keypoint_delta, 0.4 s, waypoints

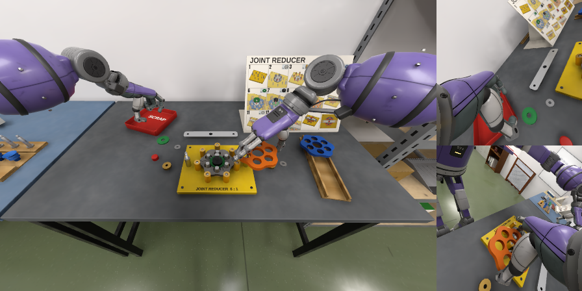R 131 314 285, 0 100 3, -95 1 -30, 96, tips 15 -3 123, 27 143 98, 4 126 121, -10 35 63. L -238 301 450, 0 100 0, -51 0 -86, 35, tips 15 -12 111, 15 -82 112, 6 -43 74, -10 -41 66. Base. Head 0 45. Camera 418, 0 71 71, 100 0 0

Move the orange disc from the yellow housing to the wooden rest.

R589511482502501484494499521t500506501i500501499m500494502r500500501 L500500500498501497503501504t500501501m500500500r500500499 B500500500 E501500
